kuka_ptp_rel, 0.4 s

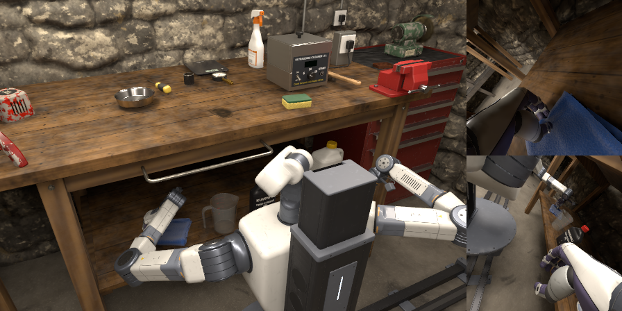R joints 81 137 -71 136 135 -76 -63, 198 -394 620, 0 -2 -100, 50 87 -1, 30, tips 15 24 125, 21 70 126, 4 69 125, -13 70 121, -28 72 109. L joints 54 42 -57 97 24 -104 92, 602 312 454, 3 4 -100, -57 -82 -5, 10, tips 15 -34 124, 21 -59 126, 4 -59 125, -13 -58 122, -28 -60 109. Torso joints 245. Base. Camera -574 456 1477, 79 -35 -50, -41 -91 -2

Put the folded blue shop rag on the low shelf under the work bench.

R: GRIP(30.1)
L: PTP_REL {A1 0.13, A2 0.20, A3 0.42, A4 -1.08, A5 0.36, A6 0.99, A7 -0.79}
L: GRIP(36.4)
L: SET_thumb({thumb_x 0.1, thumb_y 9.9, thumb_z -1.7})
L: SET_index({index_x 0.0, index_y -2.5, index_z 0.7})
L: SET_middle({middle_x -0.1, middle_y -3.4, middle_z -0.2})
L: SET_ring({ring_x -0.8, ring_y -7.6, ring_z 0.0})
L: SET_little({little_x 0.0, little_y -7.8, little_z 0.1})
